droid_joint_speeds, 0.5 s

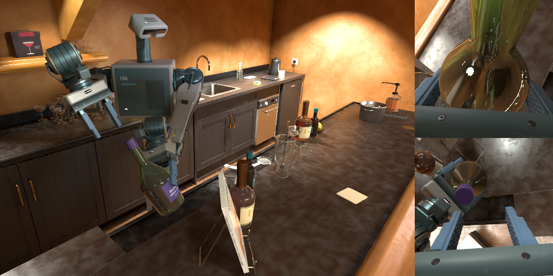R joints 89 -13 37 25 -108 163, 806 20 378, 15 46 -88, 68 -69 -24, 56. L joints 46 -14 86 -21 -80 -31, 821 153 200, 78 12 -61, -26 -83 -49, 95. Torso joints 863. Camera 1561 272 662, -92 3 -38, 3 100 0

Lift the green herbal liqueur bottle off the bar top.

[0.06, -0.05, -0.17, 0.02, 0.08, 0.03, 0.49, 0.00, 0.00, 0.00, 0.00, 0.00, 0.00, 0.23, 0.000]
